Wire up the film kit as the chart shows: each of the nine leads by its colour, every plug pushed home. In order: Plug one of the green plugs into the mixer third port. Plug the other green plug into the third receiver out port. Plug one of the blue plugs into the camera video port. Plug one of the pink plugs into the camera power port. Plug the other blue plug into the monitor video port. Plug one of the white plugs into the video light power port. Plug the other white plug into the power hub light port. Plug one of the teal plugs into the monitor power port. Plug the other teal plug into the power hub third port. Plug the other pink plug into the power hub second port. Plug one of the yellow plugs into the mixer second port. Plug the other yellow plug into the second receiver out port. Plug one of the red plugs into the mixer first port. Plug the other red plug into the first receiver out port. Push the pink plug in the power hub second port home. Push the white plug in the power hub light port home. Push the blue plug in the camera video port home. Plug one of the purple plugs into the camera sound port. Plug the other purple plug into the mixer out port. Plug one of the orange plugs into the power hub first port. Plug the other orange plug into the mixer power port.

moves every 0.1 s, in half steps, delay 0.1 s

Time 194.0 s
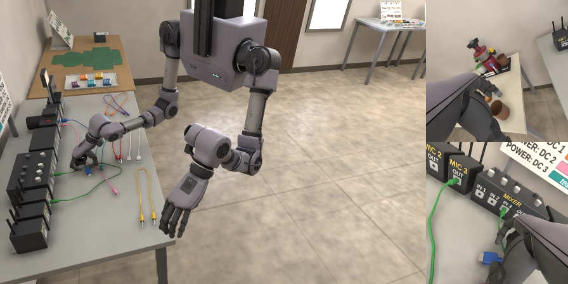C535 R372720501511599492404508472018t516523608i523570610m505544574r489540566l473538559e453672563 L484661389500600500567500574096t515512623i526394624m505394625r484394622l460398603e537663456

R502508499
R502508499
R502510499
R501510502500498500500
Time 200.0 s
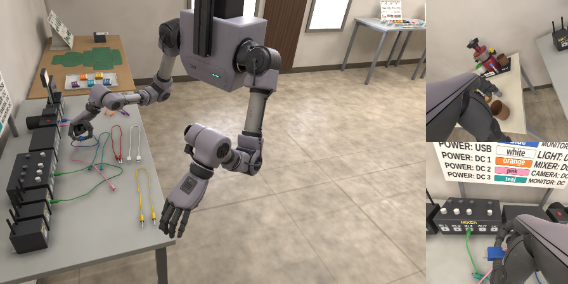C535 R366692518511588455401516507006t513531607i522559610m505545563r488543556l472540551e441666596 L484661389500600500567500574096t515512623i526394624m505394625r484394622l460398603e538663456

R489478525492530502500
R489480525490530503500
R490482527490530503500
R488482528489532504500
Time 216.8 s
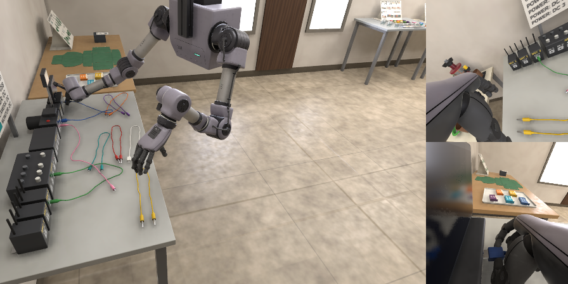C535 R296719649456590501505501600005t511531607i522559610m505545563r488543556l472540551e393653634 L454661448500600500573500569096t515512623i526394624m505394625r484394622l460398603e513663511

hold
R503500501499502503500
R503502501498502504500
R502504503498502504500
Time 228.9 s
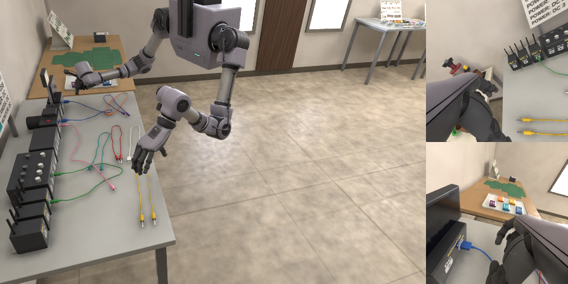C535 R318698642465593493484501599017t516524608i523569610m505543574r489540566l473538559e410657662 L454661448500600500573500569096t515512623i526394624m505394625r484394622l460398603e513663510

R570506477496468493500
R566508478496468493500
R567510477495470496500
R574510475495468496500
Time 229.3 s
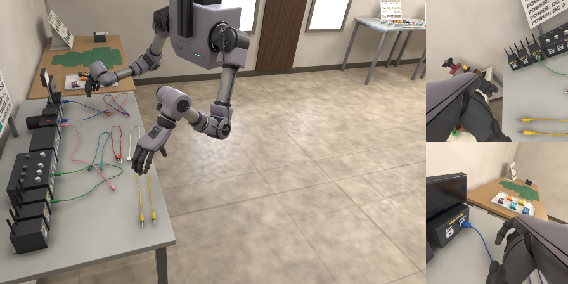C535 R335699635472595483459504591017t516524608i523569610m505543574r489540566l473538559e423656675 L454661448500600500573500569096t515512623i526394624m505394625r484394622l460398603e513663510

R579512472495468496500
R579514468496470498500
R576514467496472500500
R575514470496472500500
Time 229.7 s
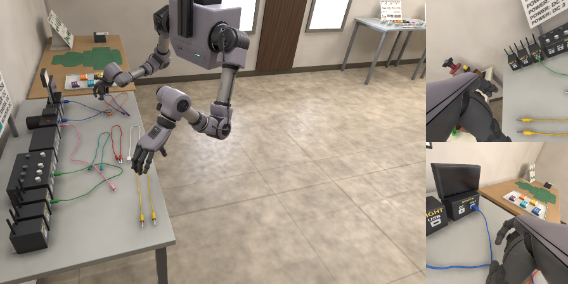C535 R352702629478595475439507579017t516524608i523569610m505543574r489540566l473538559e439657679 L454661448500600500573500569096t515512623i526394624m505394625r484394622l460398603e513663511

R572516476497474502500
R561518481498478504500
R546514484499484503500
R531510489498488501500
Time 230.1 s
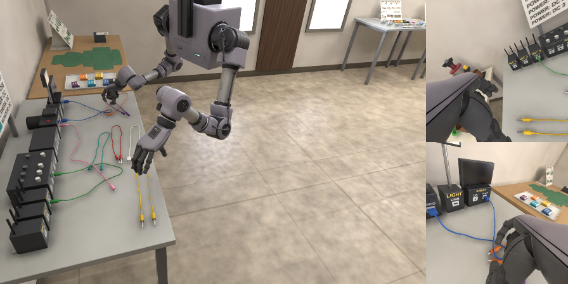C535 R367705624482594470426507567017t516524608i523569610m505543574r489540566l473538559e456658677 L454661448500600500573500569096t515512623i526394624m505394625r484394622l460398603e513663511

R515506494
R504502500
hold
hold
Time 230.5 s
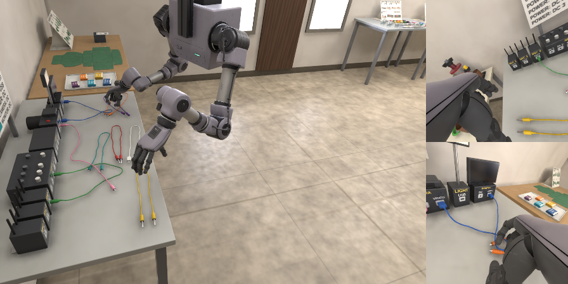C535 R370706623483593469423507564017t516524608i523569610m505543574r489540566l473538559e459658677 L454661448500600500573500569096t515512623i526394624m505394625r484394622l460398603e513663511

R500500500
B500503506
B499509517
B497516531
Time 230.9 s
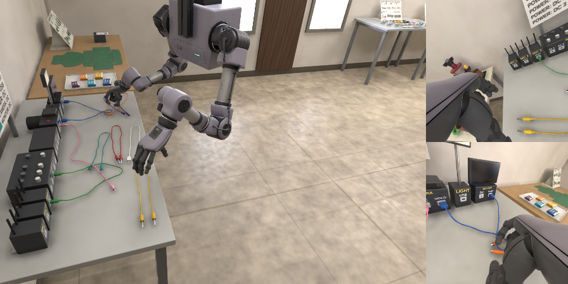C535 R370706621483593469423507563017t516524608i523569610m505543574r489540566l473538559e458658676 L456661447500600500572500569096t515512623i526394624m505394625r484394622l460398603e514663510

B496523544
B495529554
B494534563
B492537570
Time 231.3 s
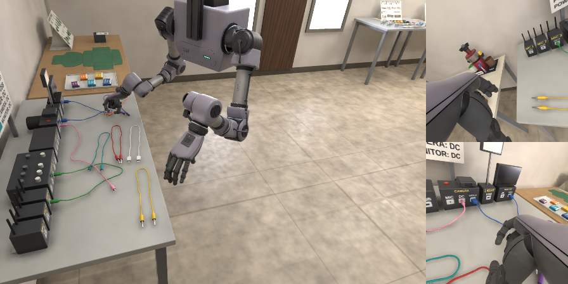C535 R378706593488593466413507549017t516524608i523569610m505543574r489540566l473538559e456658662 L491661435500600500560500580096t515512623i526394624m505394625r484394622l460398603e539663508

B492539574
B492539575
B492538575
B492536570
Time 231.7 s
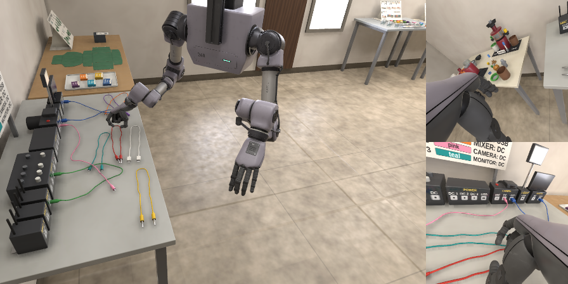C535 R397706557496594465404507529017t516524608i523569610m505543574r489540566l473538559e457658642 L542661429500600500540500592096t515512623i526394624m505394625r484394622l460398603e572663511

B493533564
B494529555
B496523544
B497518535
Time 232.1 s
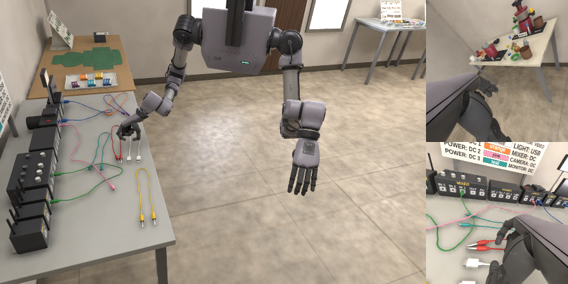C535 R415706535502594465401507512017t516524608i523569610m505543574r489540566l473538559e460658628 L581661433500600500524500597096t515512623i526394624m505394625r484394622l460398603e596663518

B498511522
hold
hold
hold
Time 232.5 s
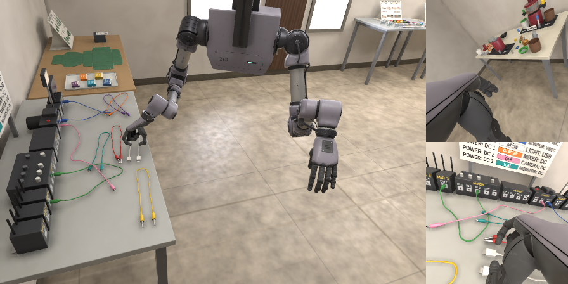C535 R420706530503594465401507508017t516524608i523569610m505543574r489540566l473538559e461658625 L589661435500600500520500598096t515512623i526394624m505394625r484394622l460398603e601663521

hold
hold
hold
hold
R500506500
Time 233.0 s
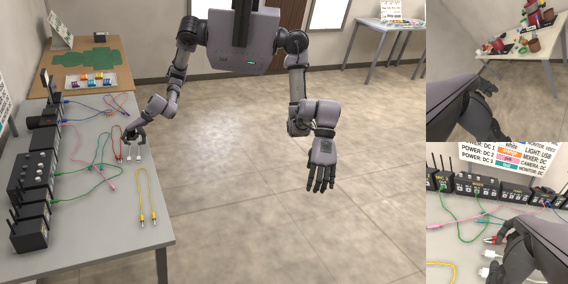C535 R420706530504593465401507508017t516524608i523569610m505543574r489540566l473538559e461658625 L589661435500600500520500598096t515512623i526394624m505394625r484394622l460398603e601663521

R503512501
R503520501
R504528500
R504536500501500502500
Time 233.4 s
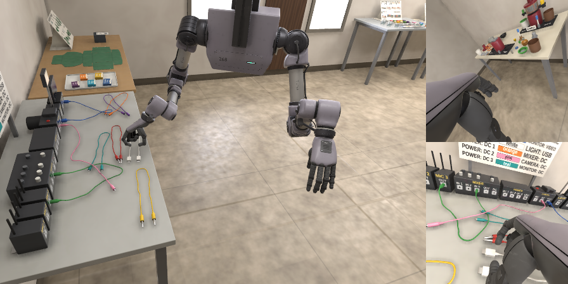C535 R420709530504593465401507508017t516524608i523569610m505543574r489540566l473538559e464659625 L589661435500600500520500598096t515512623i526394624m505394625r484394622l460398603e601663521

R504540500
R505538501
R503532501
R501524502
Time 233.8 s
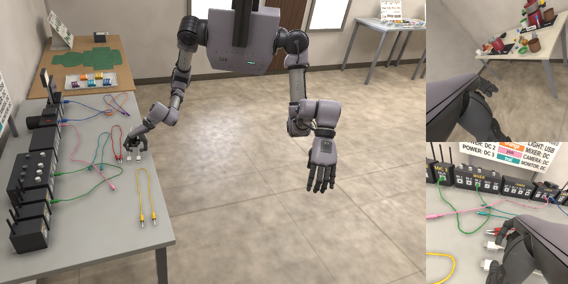C535 R421717530503594465401506508017t516524608i523569610m505543574r489540566l473538559e468661623 L589661435500600500520500598096t515512623i526394624m505394625r484394622l460398603e601663521

R499514503
R499506503
hold
hold
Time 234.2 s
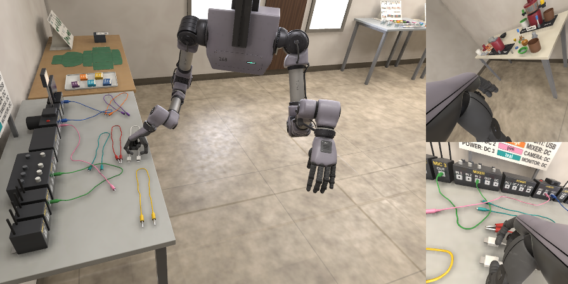C535 R421720530503594465401506508017t516524608i523569610m505543574r489540566l473538559e469661623 L589661435500600500520500598096t515512623i526394624m505394625r484394622l460398603e601663521

R503502498
R505504497
R509508495
R510512497
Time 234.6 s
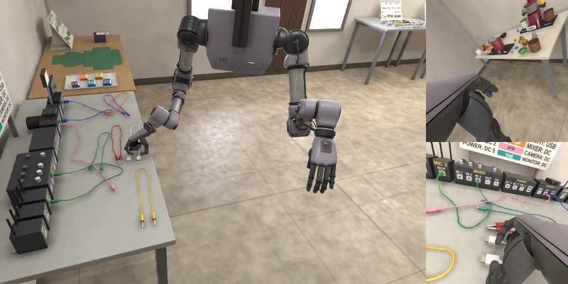C535 R422721530503594465401506508017t516524608i523569610m505543574r489540566l473538559e470662622 L589661435500600500520500598096t515512623i526394624m505394625r484394622l460398603e601663521

R509514499
R504516500
R501516502500502500500
R500514500
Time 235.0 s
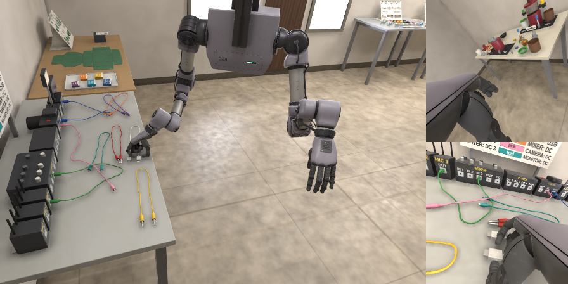C535 R423724530503594465401506509017t516524608i523569610m505543574r489540566l473538559e473663621 L589661435500600500520500598096t515512623i526394624m505394625r484394622l460398603e601663521

R502512499
R502508499
R503508501
hold
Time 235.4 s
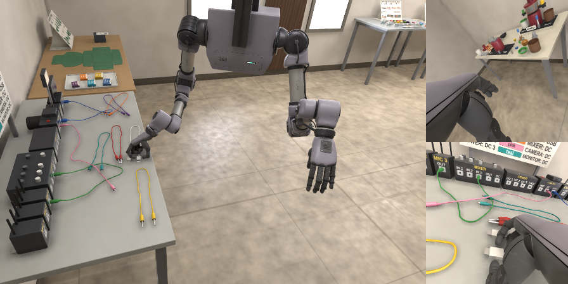C535 R423725530502594465401505509017t516524608i523569609m505543574r489540566l473538559e473663620 L589661435500600500520500598096t515512623i526394624m505394625r484394622l460398603e601663521

hold
R508508502
R515508503
R518508503
